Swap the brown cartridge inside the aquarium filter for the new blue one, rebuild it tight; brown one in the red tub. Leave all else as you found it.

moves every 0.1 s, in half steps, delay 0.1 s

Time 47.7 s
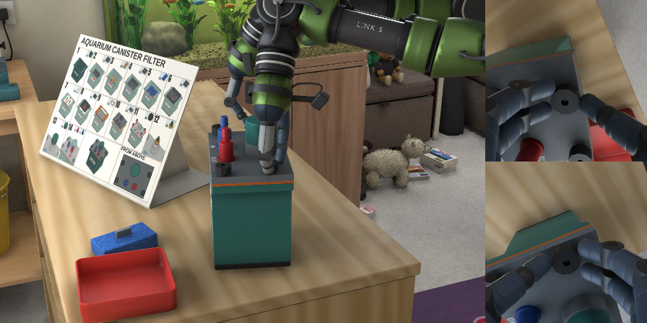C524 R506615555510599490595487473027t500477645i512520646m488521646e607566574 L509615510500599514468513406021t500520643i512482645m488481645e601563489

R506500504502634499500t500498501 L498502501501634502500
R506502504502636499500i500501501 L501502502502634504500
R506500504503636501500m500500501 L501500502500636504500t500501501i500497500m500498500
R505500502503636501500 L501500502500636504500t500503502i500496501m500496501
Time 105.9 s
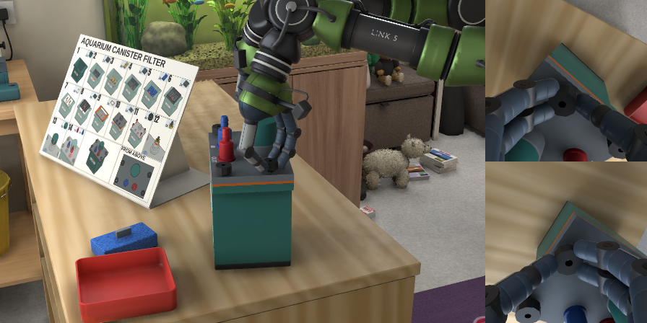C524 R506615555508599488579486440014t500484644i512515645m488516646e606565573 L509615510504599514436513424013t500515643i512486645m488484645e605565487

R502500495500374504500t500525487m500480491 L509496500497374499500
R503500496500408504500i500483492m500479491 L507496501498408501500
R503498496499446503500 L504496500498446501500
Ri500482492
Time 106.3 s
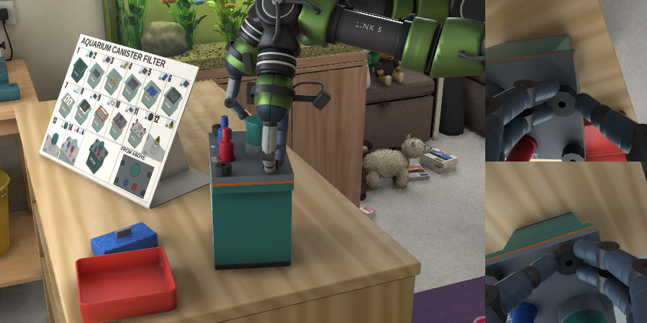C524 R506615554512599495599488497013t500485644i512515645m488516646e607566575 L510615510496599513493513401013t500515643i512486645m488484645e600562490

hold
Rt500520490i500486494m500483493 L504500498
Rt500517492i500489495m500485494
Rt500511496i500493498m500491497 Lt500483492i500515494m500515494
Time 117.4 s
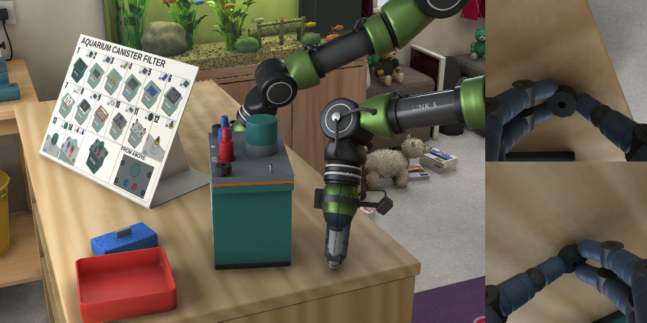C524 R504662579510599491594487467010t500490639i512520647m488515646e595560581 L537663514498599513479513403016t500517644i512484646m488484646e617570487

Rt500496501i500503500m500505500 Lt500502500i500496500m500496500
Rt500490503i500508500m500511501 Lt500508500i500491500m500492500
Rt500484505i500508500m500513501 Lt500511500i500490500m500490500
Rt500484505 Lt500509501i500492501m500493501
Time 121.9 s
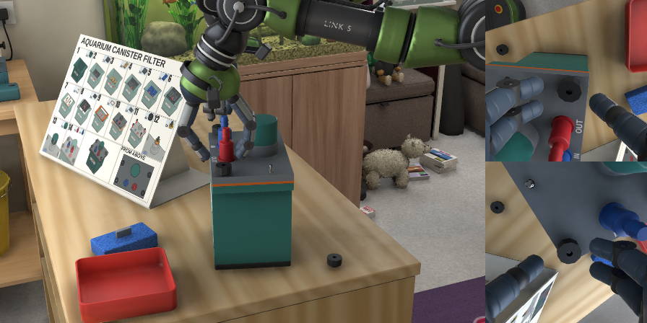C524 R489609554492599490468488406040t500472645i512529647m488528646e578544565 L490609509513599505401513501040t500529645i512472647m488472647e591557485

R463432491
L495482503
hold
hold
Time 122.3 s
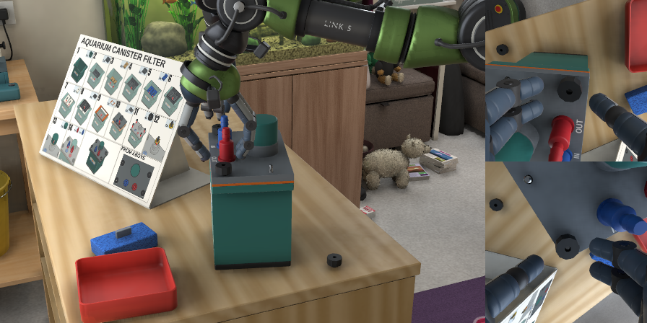C524 R489608554492599490468488406040t500472645i512529647m488528646e578543565 L490609509513599505401513501040t500529645i512472647m488472647e591556486

R459450489495500522500t500502500i500496500m500497500 L493496508501504506500t500497500i500503500m500503500
R453460485494500525500t500508499i500493499m500494499 L490508511502506508500t500493499i500506499m500506499
R447466483t500502500i500497500m500497500 L488516512502506508500t500497500i500503500m500502500
R453462485t500510497i500492498m500492498 L488514508t500491498i500508498m500508498
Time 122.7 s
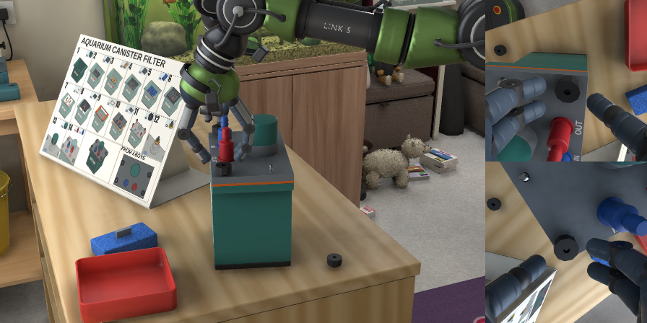C524 R488611554492599490468488406032t500475645i512524646m488525646e577542565 L490611509513599505401513503033t500526645i512475646m488476647e590556486

R456448488t500498501i500501501m500501501 L489504505t500501500i500499500m500499500
Ri500502500
Lt500504501
Ri500502500
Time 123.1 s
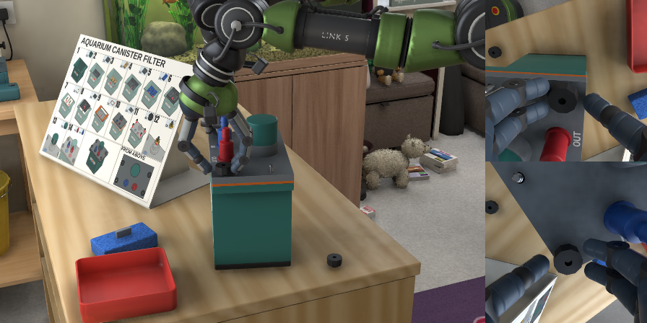C524 R488616554493599490467489406032t500475645i512524646m488524647e576540564 L489616510514599505401514504032t500525645i512476646m488476646e590556486

hold
R449416487t500499500
L488472503
hold
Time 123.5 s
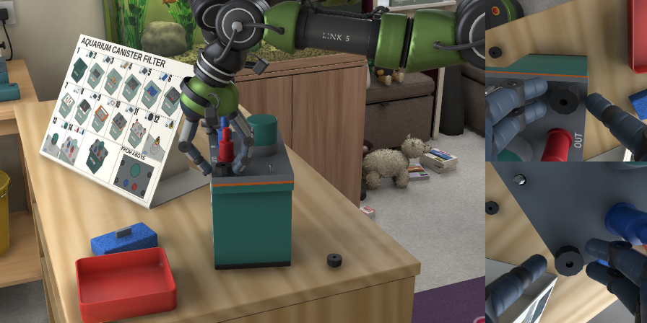C524 R488615554493599490467488406034t500474646i512525646m488525647e576540564 L490616510514599505401513504033t500526645i512475646m488475646e590556486

hold
hold
L490472503
L488468503
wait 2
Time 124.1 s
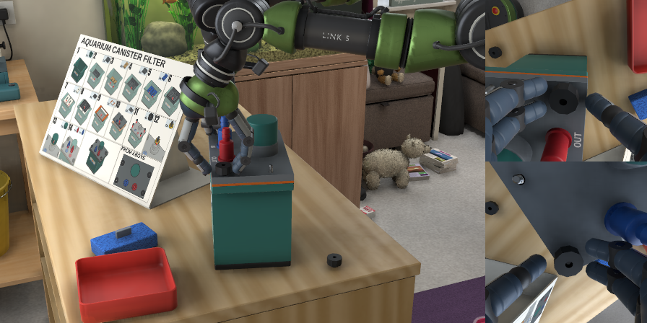C524 R488616554493599490467488406034t500474646i512525646m488525647e575540564 L489616510514599505401513504033t500526645i512475646m488475646e590556486

hold
hold
R452416488493498528500t500506500i500495500m500495500 Lt500495500i500505500m500505500
Rt500510500i500490500 L489472505502498508500t500490500i500510500
R452416488493492528500t500505500i500494500m500494500 L489472505502494508500t500496500
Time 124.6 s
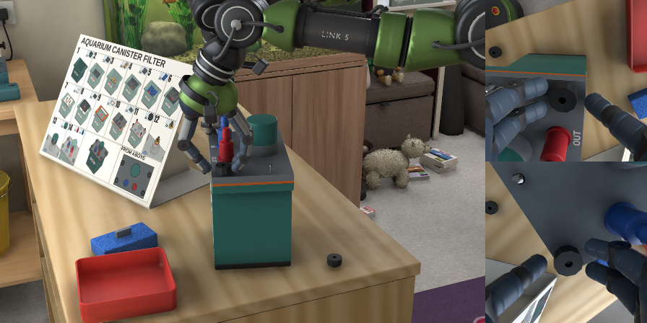C524 R488615554493599490468488406026t500478646i512522646m488522647e576541564 L489615510513599505401513503026t500522645i512479646m488478646e590556486

R452418488495488527500t500505500i500495500m500494500 L489472505502488508500t500496500i500504500m500505500
R453422489495474527500t500501500i500499500m500498500 L488472503503476510500t500497500i500499500m500505500
R457428490496458524500t500511496i500493497m500493497 L488472503503458510500
R463438491497422521500t500520491i500486495m500486494 L490472503503424507500t500490496i500510497m500507497
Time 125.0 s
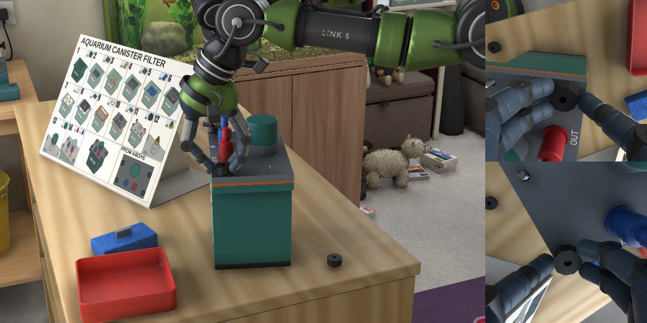C524 R488615554493599489479488403018t500482646i512517646m488518647e577542564 L489615510512599506401513492020t500518645i512480647m488482647e590556486

R470446492498388519500t500516493i500489496m500489496 L490470503503388507500t500481490i500520492m500516493
R474454492499362516500t500516494 L490466503503362507500t500478489i500521492m500517493
R479458493501350515500t500518492i500488496m500488496 L487460504504350509500t500478488i500521491
R481462493502344513500t500521490i500486494m500486494 L483454506506346513500t500474486i500522490m500515493
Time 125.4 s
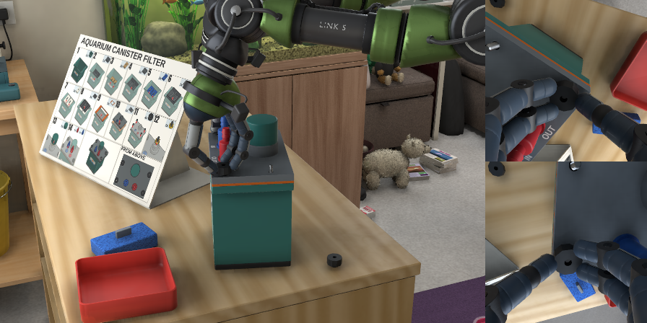C524 R488615554502599486543486411015t500483645i512515645m488515646e584550567 L489615509507599513427514433014t500516644i512484646m488487645e588554489

R483466493502344513500t500523489i500484494m500485494 L478444509505344515500t500472484i500524489m500517492
R485468492502346513500t500525487i500483493m500485494 L470434512507346519500t500471483i500524489
R485470492500354513500t500526487i500482492m500487495 L462424514510352520500t500468481i500526487m500520491
R485470492499390512500t500525488i500483493m500488496 L460422515508390521500i500527487
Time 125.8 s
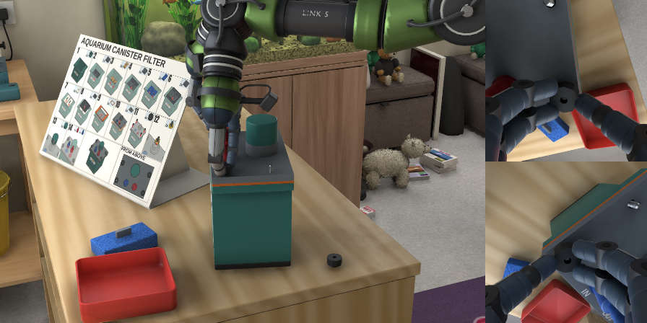C524 R487615553511599490592486463012t500484644i512514645m488513645e588554570 L490616509497599513491513401013t500516643i512484645m488487644e583549492

Rt500520491m500487495 Lt500468480i500528486m500521490
Rt500513495i500486494m500489495 L457422516507474523500
Rt500510496i500488495m500491496
Rt500508497i500489496m500492497
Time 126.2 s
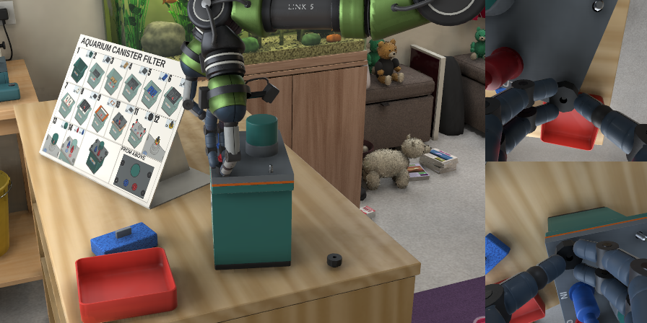C524 R486614553513599495599487500006t500491642i512515646m488513646e589555572 L490615509493599510529512405013t500515643i512484645m488487644e577542494

Rt500506498i500491496m500493497
R489472496m500494497
hold
hold
hold
R490472498
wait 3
R489474496t500505498i500491497 L457424516507502523500t500475487i500522490m500516493
R489476496497506508500t500501500i500495498m500498499 L457424516507506523500t500491496i500508497m500506498
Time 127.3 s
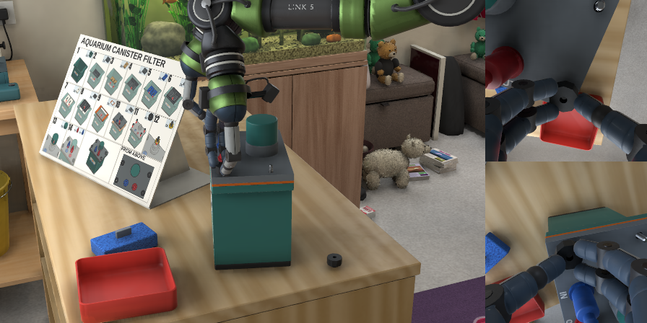C524 R486614553512599495599488500007t500491642i512515646m488514645e589555572 L490615509493599510529512405013t500516643i512484646m488487644e577542494

R489476496497518508500t500491502i500503499m500505500 L457426516507518523500t500501500i500499500m500499500
R490476498497538508500t500484503i500509500m500511501 L460432515506538522500t500502500i500498500m500498500
R493476499497576508500t500482504i500510501m500512501 L466442512502576519500t500502500i500497500m500496500
R489474501495614509500t500480505i500509501m500508501 L471452509501614515500t500502499i500496500m500495500
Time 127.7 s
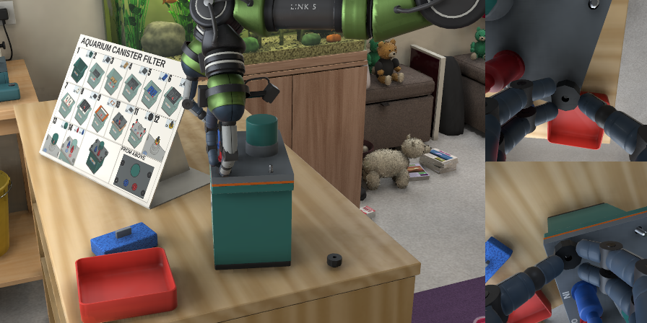C524 R487614553512599492598487483023t500481643i512521646m488522646e589555571 L490615509494599512512513402019t500520644i512482646m488485644e579545494

R486468498494642510500t500486503i500504501 L477462507500642513500t500505500i500494500m500492501
R481460498494654512500t500497500 L482468504499654512500t500506501i500494501m500492502
R476450496495658513500t500502499 L488476499498658510500
R468438493494656516500t500504499 L490480498498656510500t500502501
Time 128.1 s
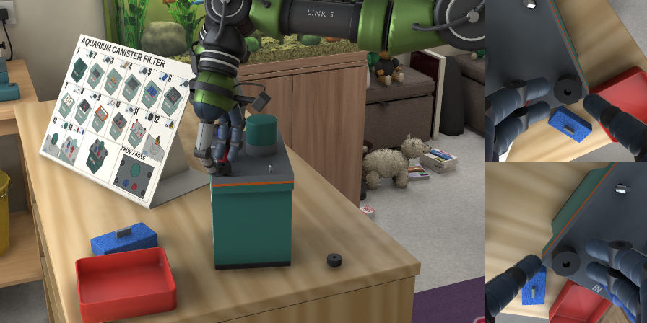C524 R488616554504599485556485419037t500471646i512526647m488525646e586552568 L489614510505599514438514423032t500526645i512476646m488477646e586552491

R463428491494638520500t500503500 L490482498500638509500
R455418490493618523500 L491484500500616509500t500500501m500499500
R450412489492600524500 L490484503500600509500m500499500
R447410488490580525500 L493482503500580509500
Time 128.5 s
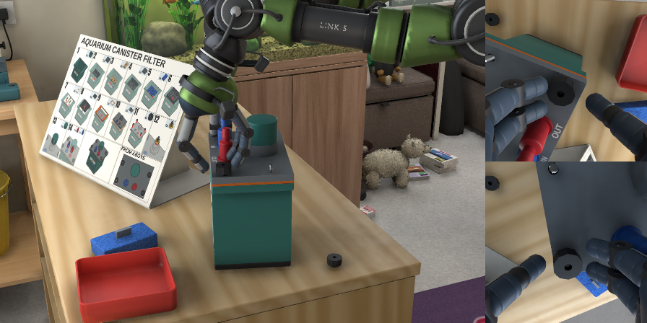C524 R488616554494599488490488401034t500474645i512525647m488525646e579544565 L488614510512599508403513482033t500526645i512476647m488476646e589555487

R450410489492552526500 L491478504502552508500
hold
R447410488493508528500
hold
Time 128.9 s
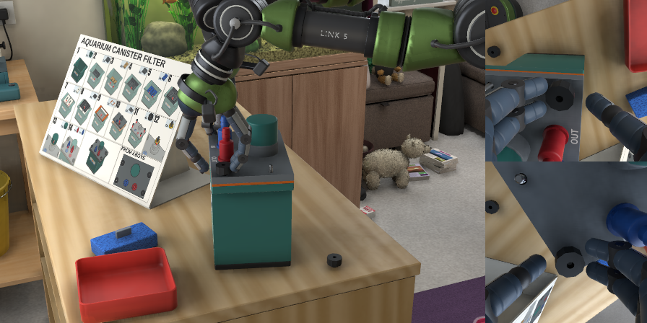C524 R488616554493599491468489406034t500474645i512525647m488525646e576541564 L489615510513599505401513504033t500526646i512476647m488475646e590556486

hold
R449414487
hold
hold
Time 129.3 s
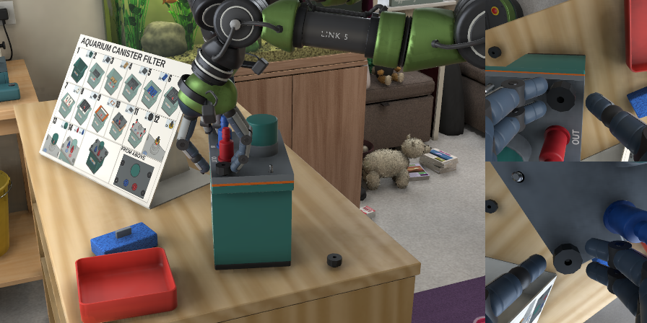C524 R488615554492599490468488406034t500474645i512525647m488525646e576540564 L489615510513599505401513504033t500526646i512476647m488475646e590556486

L490474503
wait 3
R452418488t500503500i500496500m500497500 L491474504t500496500i500504500m500503500
R452418488493498528500t500510500i500495500m500490500 L493474503502498508500t500494500i500505500m500510500
R452420488493494528500t500505500i500495500m500494500 L493474503502494508500i500505500m500505500
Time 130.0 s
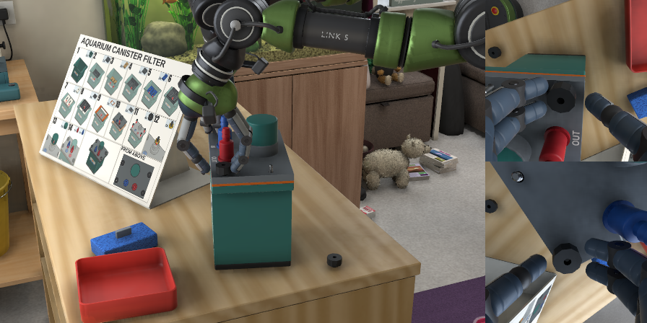C524 R488615554492599490468488406029t500477646i512523647m488522647e576541564 L489615510513599505401513504028t500523646i512478647m488478646e590556486

R452420488495488527500t500505500i500495500m500495500 L490474503502486508500t500494500i500505500m500505500
R455424489494474525500t500504500i500495500m500496500 L490474503502474508500t500495500i500505500m500499500
R457428490496458524500t500501500i500499500m500499500 L490474503502458508500t500495498i500504499m500504499
R463438491497422521500t500510496i500493497m500493497 L490472503503424507500t500485493i500512495m500513495
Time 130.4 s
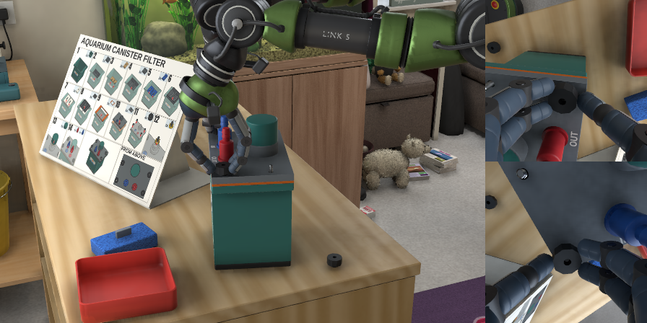C524 R488615554493599489479488403019t500481646i512518647m488517647e577542564 L489615509513599506401513492020t500518646i512482647m488480647e590556486

R470448492498388519500t500519491i500486494m500486494 L490470503503388507500t500476487i500519491m500522491
R475456494501362515500t500524487i500482492m500483492 L488466503504362509500t500475486i500520491m500523490
R478458495501350515500t500526486i500482492m500482492 L487460504503350512500t500474485i500521491m500524489
R480462494502344514500t500527485i500481491m500480491 L481452507504344513500t500472484i500522490m500525488
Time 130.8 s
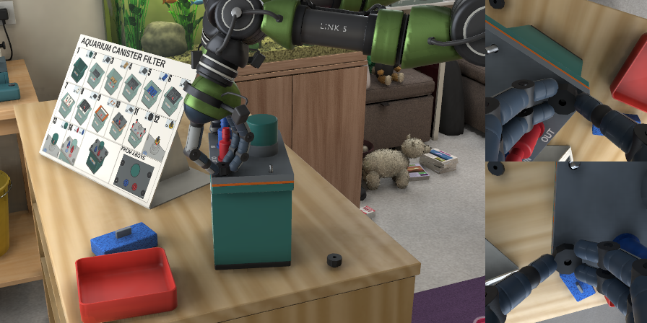C524 R487615554502599486543486411014t500484644i512515645m488514645e584550567 L490616509507599513427514433014t500515643i512485645m488484646e588554489

R481464493502344513500t500528484i500479490m500479490 L476444509507344514500t500471483i500523489m500526488
R483468493502344513500t500529484i500478490m500478490 L468432513509344518500t500469482i500524489m500527487
R485468492502352513500m500479490 L460422515510352520500t500469481i500524488m500528487
R486470494500392513500t500528485m500481491 L459420515508390521500i500525488m500528486
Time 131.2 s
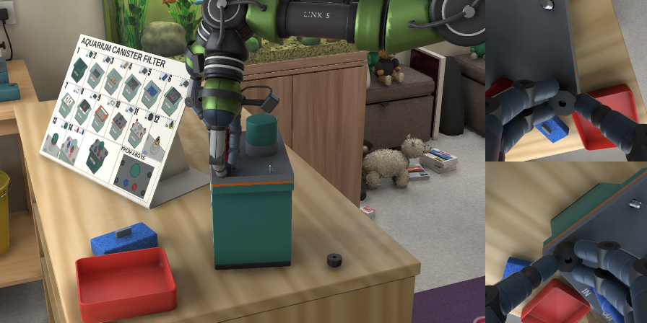C524 R487614553511599491596487474006t500491641i512516646m488512645e588554571 L490616509496599513501513401013t500515643i512485645m488484645e581547493

R488476497499438512500t500520489i500479490
Rt500518491i500480491m500483492 L455422513507474523500
Rt500516492i500482492m500485493 L453422514
Rt500514493i500483493
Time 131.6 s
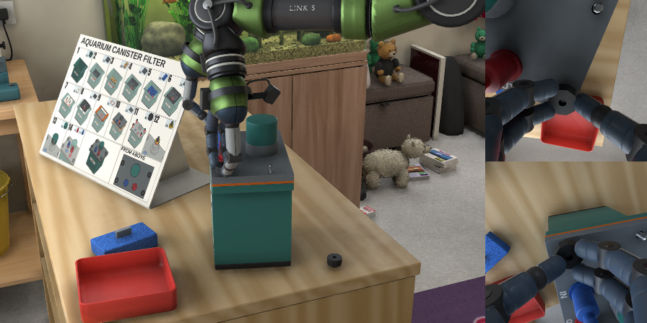C524 R487614553512599494599488501006t500491641i512516646m488512645e589555572 L491616509492599510529512405013t500515643i512485645m488484645e578543494

Rt500513493i500484493m500487494
Rt500512495i500485494m500488495
R488472497 L463434511
Rt500511495
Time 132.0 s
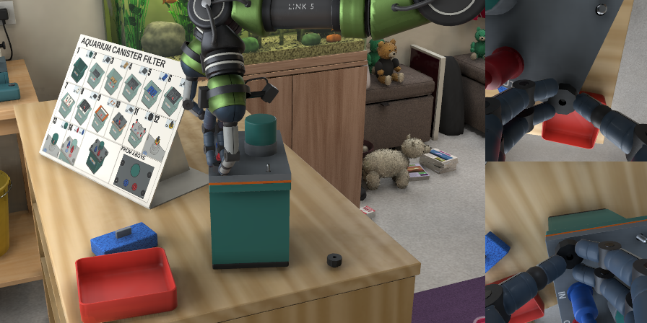C524 R486614553512599494599488501006t500491641i512517646m488513645e589555572 L489615509491599511529513405013t500515643i512485645m488484645e577542494

R488472494498500510500 L471438509506500522500
hold
L470434512
hold
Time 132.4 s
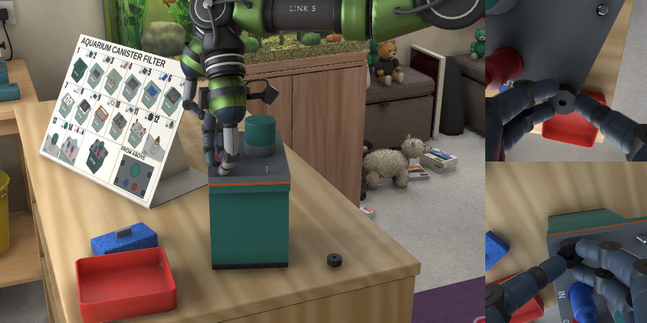C524 R486614553512599494599488501006t500491641i512517646m488513645e589555572 L489616509490599511529513405013t500515643i512485645m488484646e578544494

Lt500474485i500522490m500525488
R488474499497502508500t500506497i500489495m500492496 L467430514506502517500t500488495i500509496m500511496
R490478498497506508500t500495501i500498498m500502499 L465428515506506517500t500501500i500499500m500499500
R490478498497518508500t500485504i500506500m500510501 L467428514504516518500t500502500i500498500m500498500
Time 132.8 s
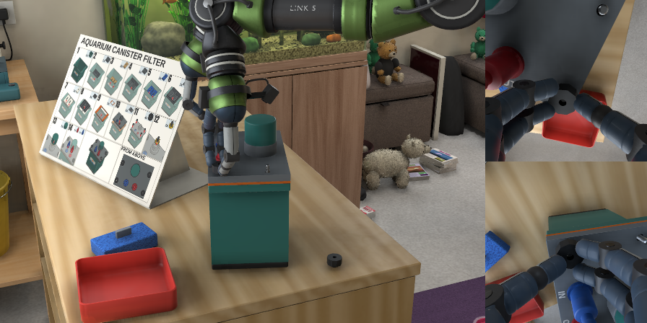C524 R486614553512599494599488501007t500491641i512517646m488513645e589555572 L489615509491599511528513405015t500516643i512485645m488483646e578543494

R491478500497534508500t500482505i500508501m500512502 L468434511504532518500t500502500i500497500m500497500
R492478502497568508500t500479506i500509502m500512502 L472446511502568517500t500502499i500496500m500496500
R492474502497606508500t500488502m500506501 L473456509501606515500t500505501i500493501m500494500
R489468501497638508500t500497500i500502500 L477462507500638513500t500508501i500494501
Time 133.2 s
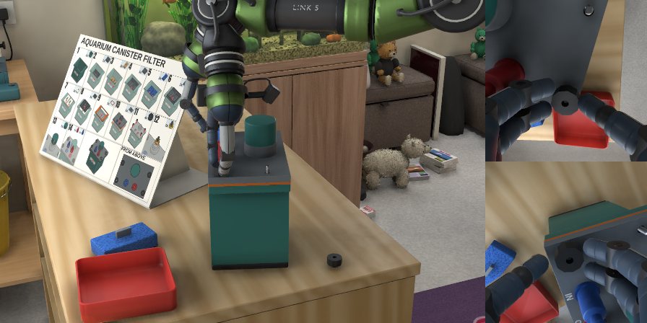C524 R487615553511599490595487471036t500472646i512525647m488525647e589555571 L490615509496599513499513401024t500521644i512481646m488479646e581546493

R485460496495654509500t500502499 L482468504500652513500t500508502i500495501
R478450495495658513500 L487474502499658512500t500506501
R469440495493658517500t500502500 L491480500498658510500t500501501i500498500
R463432493493638519500 L491484500497638508500
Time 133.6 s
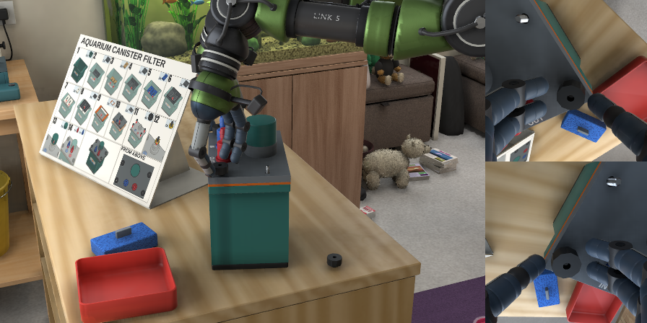C524 R488616553501599485541486410035t500473645i512525646m488525647e585551567 L489614510506599513425513435035t500528645i512476646m488476646e588554490

R459426493494614520500 L493486499499612507500t500498500i500499500
R455420490493592521500 L495486503499590507500
R455420489493580521500 L495484503502578508500t500499500
R451410486492564524500 L493480503502562508500
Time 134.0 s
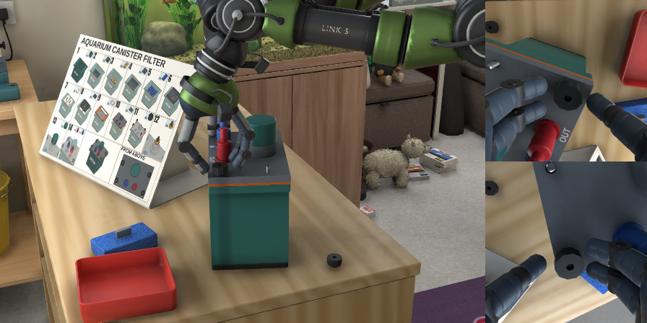C524 R488617554494599488485488402034t500474646i512525646m488525647e578544565 L489615510512599507402513487034t500527645i512475646m488475646e590556487

R449408487492540526500 L493478503502540508500
R447406486
hold
hold
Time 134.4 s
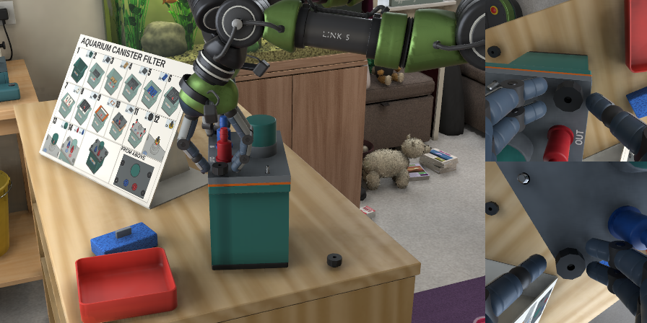C524 R489616554493599490468489406034t500474646i512525646m488525647e576541564 L489615510513599505401513504034t500526645i512475646m488475646e590556486

hold
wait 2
R452418488 L492476502
R454422487 L492478502
hold
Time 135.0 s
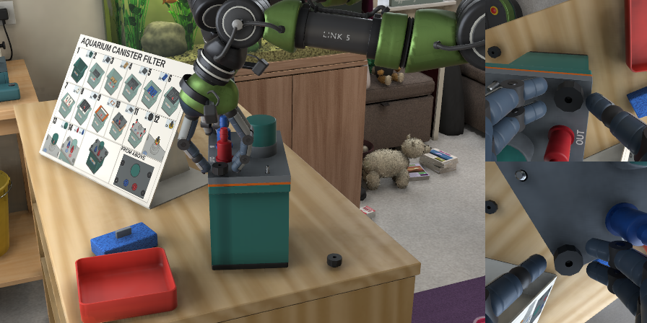C524 R488616554493599490468488406034t500474646i512525646m488525647e576541564 L489615510513599505401513504034t500526645i512475646m488475646e590556486

hold
hold
hold
L486472502
L481470502
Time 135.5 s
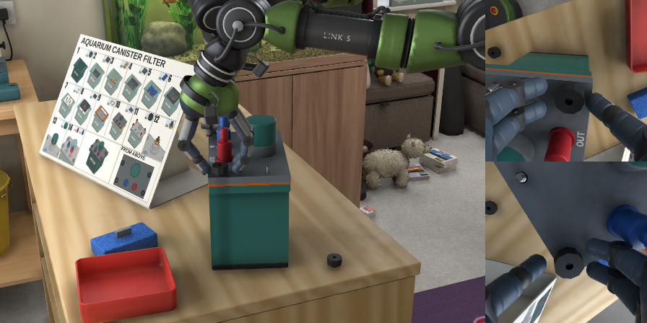C524 R488616553493599490468488406034t500474646i512525646m488525647e576541564 L489616510513599505401513504034t500526645i512475646m488475646e590556486

L479470501
R452416488
hold
hold
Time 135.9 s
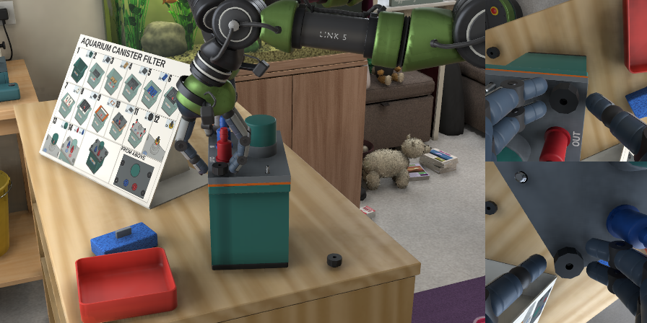C524 R488616553493599490468488406034t500474646i512525646m488525647e576541564 L488616509513599505401513504034t500526645i512475646m488475646e589555486

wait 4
L487468504
hold
hold
hold
Rt500504500i500496500m500496500 L487470504503500510500t500496500i500504500m500503500
R450418489493498528500t500505500i500490500m500495500 L487470504503498510500t500492500i500507500m500506500
R450418489493494528500t500505500m500495500 L487470504503494510500t500489496i500508498m500508498
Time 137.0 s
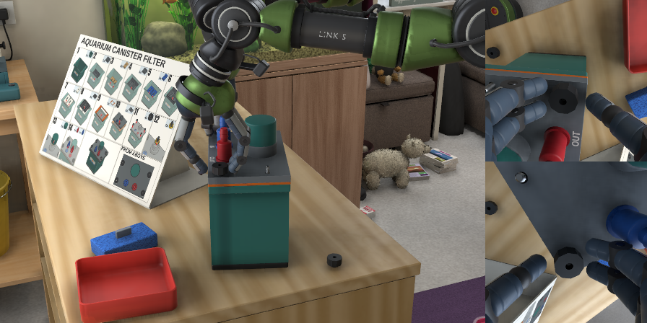C524 R489616553493599490468488406031t500475646i512524646m488524647e576541564 L488615509513599505401513504031t500525646i512477646m488477646e589555486

R452420488495486527500t500505500i500495500m500495500 L488470503503488510500t500497500i500502500m500502500
R455424490495474527500t500505500i500497500m500495500 L488470503502476508500t500497501m500503501
R460430490496458524500t500502500i500499500m500498500 L488468503502458508500t500490497i500509498m500508498
R463438493497424521500t500508497i500492498m500494498 L488468503503422507500t500473485i500523491m500522491
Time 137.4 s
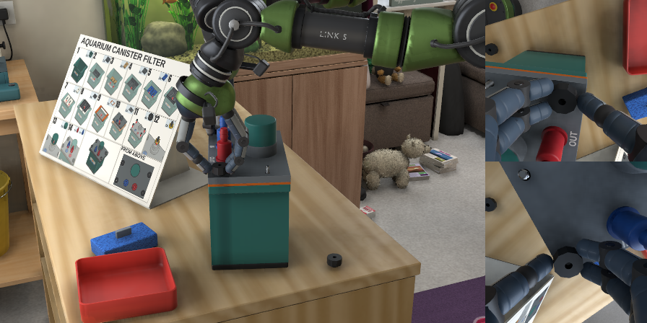C524 R488616553493599489476488404020t500481646i512517647m488518647e578543565 L488616509513599506401513496021t500518645i512480646m488481646e589555486

R471448494500388518500t500517492i500486494m500488495 L488466503504388509500t500462473i500532483m500532483
R473454495501362515500t500518491i500486494m500487494 L487462504504362509500t500466477i500528486m500529485
R478460495501350515500t500515493i500489495m500489495 L483454506505350511500t500468480m500530485
R482464495500346513500t500517492i500487495m500488495 L480446510507344514500t500467479i500528486m500531485
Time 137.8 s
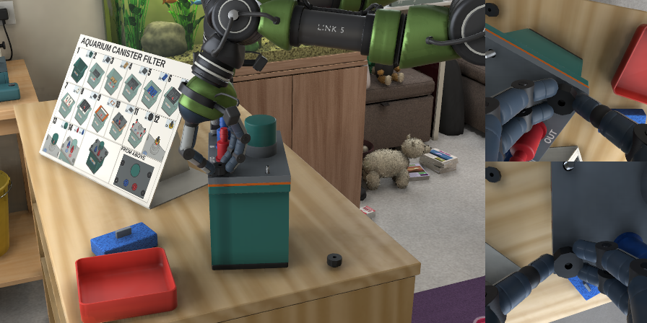C524 R488616554500599486534487407014t500483644i512514646m488515645e585551567 L488616509509599513420514442013t500514642i512484645m488483645e587553489

R484466494500348513500t500522489i500483493m500484494 L473438513506348517500t500466478i500529485m500532484
R484468494502372513500t500526486i500480491m500481492 L468432513505372520500
R486470494502400513500t500528485i500479490m500480491 L463426516506400522500
R487470495501424511500i500478490m500479491 L459422515507422523500
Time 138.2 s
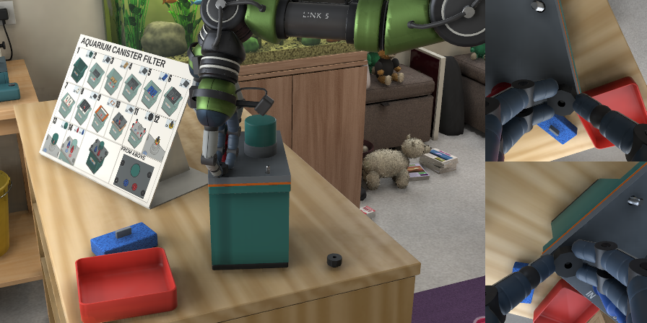C524 R487616553509599490590487458013t500484644i512514646m488515646e589555570 L489616508498599513485513402012t500514642i512485645m488483645e581547493

R488470494498434510500t500526486 L453418518509432524500
R488468494498440510500t500525487i500479490m500480491 L461426516508440521500
R488468494497456508500 L451414519509456524500t500467479i500529486m500530485
Rt500524488i500480491m500481491
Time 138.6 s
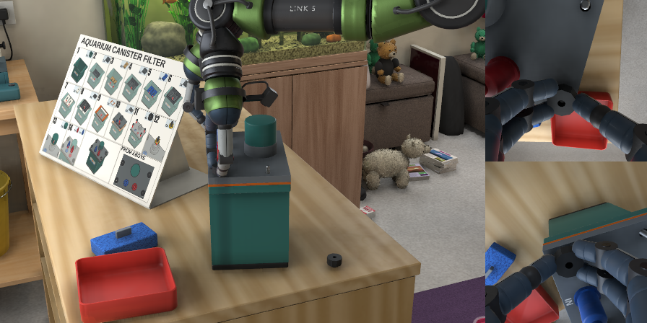C524 R487616553511599494599488493013t500484644i512514646m488515646e590556572 L489616508494599510522511403012t500514642i512485645m488483645e576541494

hold
Rt500523489m500481492
Rt500522489i500481491m500482492
hold
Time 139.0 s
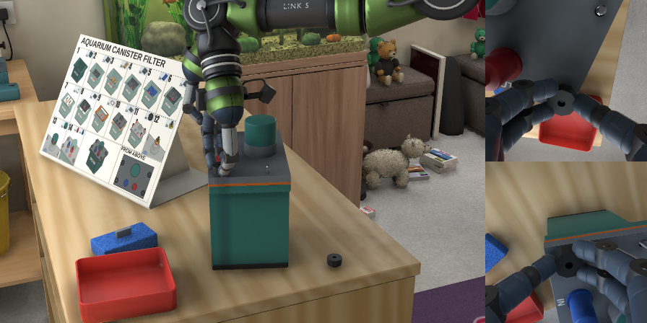C524 R487616553512599494599488501013t500484644i512514646m488515646e590555572 L489616509494599510529511405012t500514643i512485645m488483645e575540494

L461424512
hold
hold
Lt500468480m500531484
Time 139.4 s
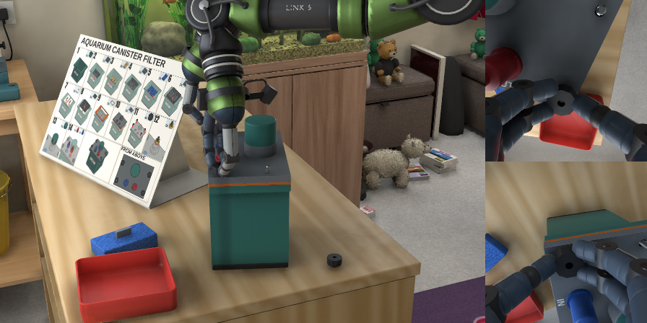C524 R487616553512599494599488500013t500484644i512514646m488515646e590555572 L489616508492599510529512405013t500514642i512485645m488483645e577542494

Rt500514495i500488496m500489496 L456422515t500479490i500518493m500520492
R489466496498502510500t500502499i500498499m500498499 L450418515508504525500t500496499i500503499m500504499
R489466496498510510500t500499500i500501500m500501500 L446416517508510525500t500501500i500499500m500499500
R488468497498522510500t500498500i500503500m500503500 L448420516506524526500t500502500i500498500m500498500
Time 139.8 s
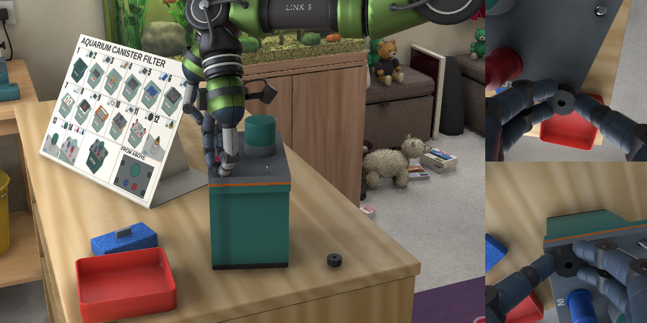C524 R487616553512599494599488499016t500482644i512515646m488516646e590556572 L489616509493599510528512405016t500516643i512483645m488482646e576542494

R488468497499546507500t500498500i500504500m500504500 L453426514505548524500t500503500i500497500m500497500
R488468497497584508500t500495500i500508500m500507500 L461436512504586522500t500504500i500495500m500495500
R488466497497618508500t500492500i500509500m500507500 L467444509502618519500t500507501i500494500m500494500
R486462498495642509500t500492500 L472456507501642515500t500508502i500495501
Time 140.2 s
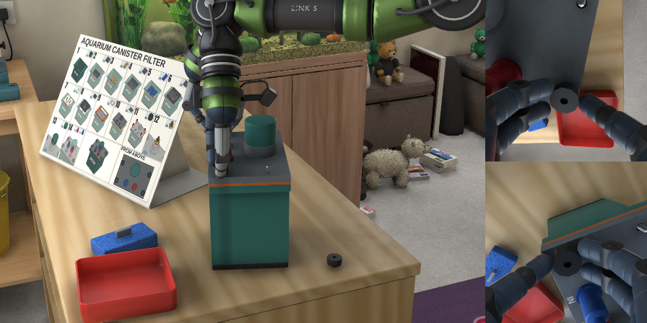C524 R488616553510599489592487463027t500477644i512522646m488522646e589555571 L488615509497599514491513401026t500521644i512479645m488478646e580546493

R481456498494654512500t500494501i500504500 L481466502498654514500t500506502m500498501
R474448497494658514500t500495501i500501500 L487474502499658512500t500503501i500498501m500499501
R466436494493650519500t500500501 L489478501498648510500
R463432493495616518500t500502500 L491480500498614510500
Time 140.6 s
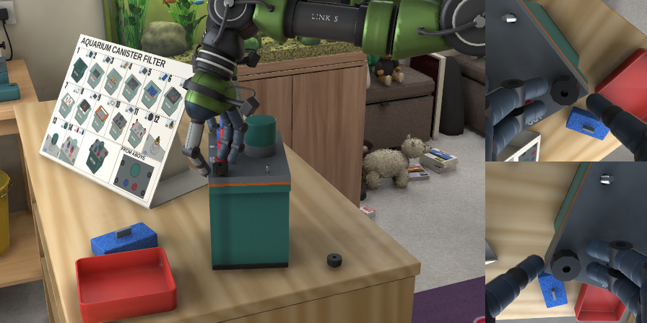C524 R488617553500599485534486407037t500471645i512525646m488525646e584550567 L487614510507599513420513442034t500526645i512476646m488475647e587553489

R462430494496582520500 L492482502498580510500
R460426490494556520500 L492480502500556509500
R457422490493544523500t500501500 L493478503502544508500
R454418487492540524500 L493476503502540508500
